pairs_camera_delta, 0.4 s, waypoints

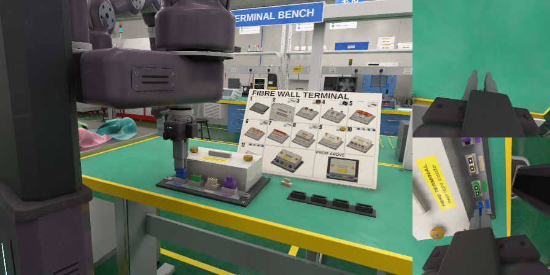R -72 72 805, -2 98 21, -46 18 -87, 5. L -171 -20 1156, -2 98 20, -47 17 -87, 19. Base. Camera 308, 2 -98 -21

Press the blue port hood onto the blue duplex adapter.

R: position x=+1 y=+6 z=+1 grip=-5 | L: position x=+0 y=+0 z=+0 rotation rx=+0.0 ry=+0.0 rz=+0.0 | base forward=+0 left=+0 turn_left=+0.0
